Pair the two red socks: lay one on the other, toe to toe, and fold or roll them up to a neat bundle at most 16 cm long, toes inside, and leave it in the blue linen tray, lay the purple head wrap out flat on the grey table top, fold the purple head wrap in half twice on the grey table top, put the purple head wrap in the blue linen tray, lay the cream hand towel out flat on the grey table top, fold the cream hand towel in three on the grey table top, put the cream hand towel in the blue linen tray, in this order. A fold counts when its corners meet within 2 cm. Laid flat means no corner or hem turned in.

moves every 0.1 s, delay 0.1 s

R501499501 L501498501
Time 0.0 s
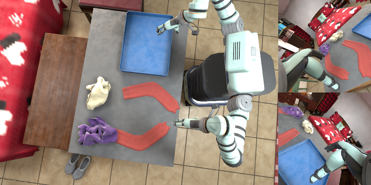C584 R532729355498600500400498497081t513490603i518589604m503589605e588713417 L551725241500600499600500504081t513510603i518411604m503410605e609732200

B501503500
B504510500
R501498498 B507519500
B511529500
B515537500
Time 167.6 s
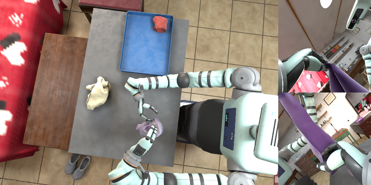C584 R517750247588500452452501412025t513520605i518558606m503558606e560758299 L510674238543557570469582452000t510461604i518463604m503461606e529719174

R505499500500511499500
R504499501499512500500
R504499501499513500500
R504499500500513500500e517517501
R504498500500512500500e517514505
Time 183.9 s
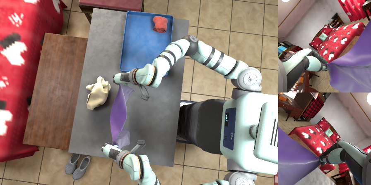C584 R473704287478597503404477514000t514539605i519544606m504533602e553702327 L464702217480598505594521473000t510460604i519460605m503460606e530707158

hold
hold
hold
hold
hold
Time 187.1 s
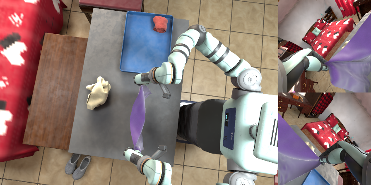C584 R498706286496600500400496509000t514539605i519544606m504533602e560697337 L489703212497600501596504472000t510460604i519460605m503460606e535701146

R520498497499499495500 L521499497499500495500
R520499498499499495500 L520499496499500495500
R520499498500498495500 L520499496499501495500
R520499498500498496500 L520499497499501496500
R520499497500499496500 L520499497498501496500
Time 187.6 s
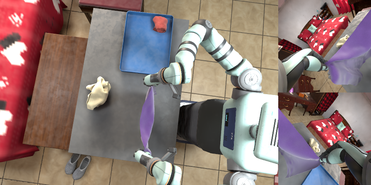C584 R510706285504600500400504506000t514539605i519544606m504533602e564692341 L500703210505600498595495470000t510460604i519460605m503460606e538696141

R520499497500499495500 L520499498498501495500
R520499497499499495500e504497503 L520499498499500495500e503495497
R520500498499499495500 L521500497499500496500
R520501498500498495500 L520500497498501496500
R520501497500499495500 L520500498498501495500
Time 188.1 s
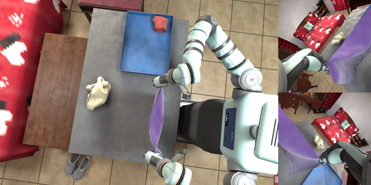C584 R521707284512599499401512504000t514539605i519544606m504533602e568689344 L511704209512599495594487470000t510460604i519460605m503460606e541691138

R520500497500499495500 L520500498499501495500
R520500497500499495500 L520500497499501496500
R520501497500499495500 L520501497498501496500
R520501497500499495500 L521501497498501495500
R520501497500499495500 L521501498499501495500e503498496
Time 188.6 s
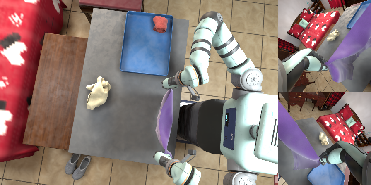C584 R532708282521598500402521502000t514539605i519544606m504533602e572685346 L522705207520598492592478468000t510460604i519460605m503460606e544687135

R521502497500498495500 L520502498499501496500
R520502497500498496500e503499502 L519502497498502496500
R520501498500499496500 L520502497498502495500
R520502497500499495500 L520502498498501495500
R520502497500499495500 L520502498498501496500
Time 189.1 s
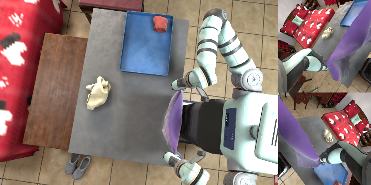C584 R543710281528596500404528499000t514539605i519544606m504533602e575683347 L533707206528595489589470466000t510460604i519460605m503460606e547684133

R519502497500499495500 L520503497499501496500
R519503497500499495500 L520503497499501495500
R519503497500499495500 L518502497498501496500e501500499
R517502498500499496500 L517502498498502496500
R513501498500499497500 L513501499
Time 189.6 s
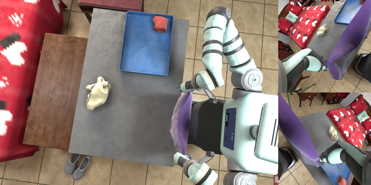C584 R554712279537593501407537497000t514539605i519544606m504533602e578680348 L543710205535593486586462465000t510460604i519460605m503460606e549682131

R509500499 L508500499499500498500
R505499499500500499500 L505499499
hold
R501499500 L501499500
hold
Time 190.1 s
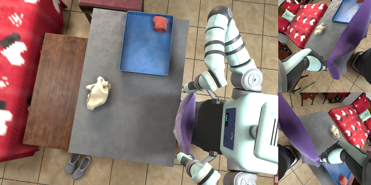C584 R557713279539592501408539497000t514539605i519544606m504533602e579680348 L546710204537592484585460465000t510460604i519460605m503460606e550682131

hold
hold
hold
L501499501
hold
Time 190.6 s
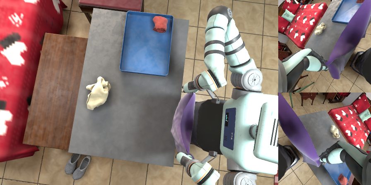C584 R557713279539592501408539497000t514539605i519544606m504533602e579680349 L546710204537591484585460465000t510460604i519460605m503460606e549682131

hold
hold
hold
hold
hold
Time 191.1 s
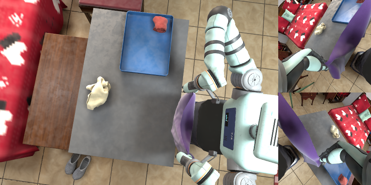C584 R556713279539592501408539497000t514539605i519544606m504533602e579680349 L546710205537591484585460465000t510460604i519460605m503460606e549682132

hold
hold
hold
hold
hold
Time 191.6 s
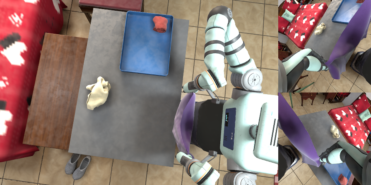C584 R556713279539592501408539497000t514539605i519544606m504533602e579680349 L546710205537591484585460465000t510460604i519460605m503460606e549682132

hold
hold
hold
hold
hold
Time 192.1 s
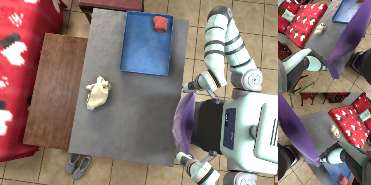C584 R556713279539592501408539497000t514539605i519544606m504533602e579680349 L546710205537591484585460465000t510460604i519460605m503460606e549682132

hold
hold
hold
hold
hold
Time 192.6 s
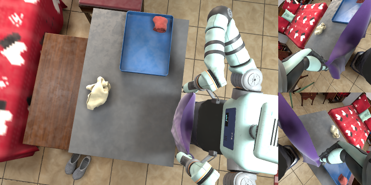C584 R556713279539592501408539497000t514539605i519544606m504533602e579680349 L546710205537591484585460465000t510460604i519460605m503460606e549682132

hold
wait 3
R501504501 L501504499500501501500
R501510502501500501500 L501510498
R500516503501500502500e496514504 L499515497501500502500
R498519503500500503500 L496518497501500503500
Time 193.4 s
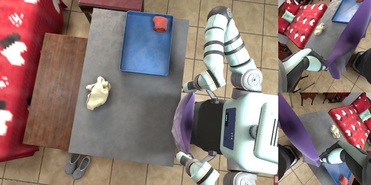C584 R556715280538592502408538497000t514539605i519544606m504533602e579681349 L546713204536592484585460465000t510460604i519460605m503460606e549683131

R492518503500500504500 L492517499501500504500
R487514503500500504500 L486514501502500505500
R483511502500501504500 L483511502502499505500e493519500
R481509503500501504500 L481509502502499505500
R481509503500501504500 L481510502502499505500
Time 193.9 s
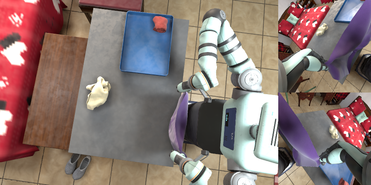C584 R550725281532595501405532498000t514539605i519544606m504533602e576690351 L539722204529595487588468464000t510460604i519460605m503460606e547692129

R481510503500501504500 L482511502502499506500
R482511503500501503500 L482511503502499506500
R483511502500501503500 L482511503502499506500
R482511502500501504500e492519498 L482511502502499506500
R482511503500501504500 L482511502502499505500
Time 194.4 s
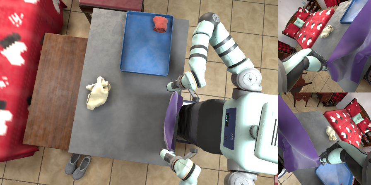C584 R539731283527596501404527499000t514539605i519544606m504533602e573697351 L528728206520598491591478465000t510460604i519460605m503460606e545701129

R482512503500501503500 L483512502502499505500
R482511502500501503500 L483512502502499506500
R483512502500501503500 L484512503502499506500e498524503
R483512503501501503500 L484512503502499506500
R483512503500501503500e495520496 L483512503502499505500
